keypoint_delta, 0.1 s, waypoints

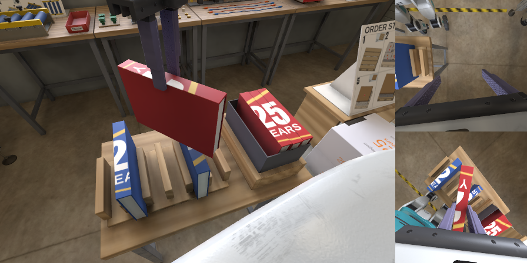R -59 195 306, 0 100 0, 51 0 86, 34. L -523 259 140, 0 100 0, -88 0 -47, 128. Base. Head -28 49. Camera 559, 0 76 65, 100 0 0

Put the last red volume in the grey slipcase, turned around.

R520490510524500526476500474 L500500500 B500500500 E505499
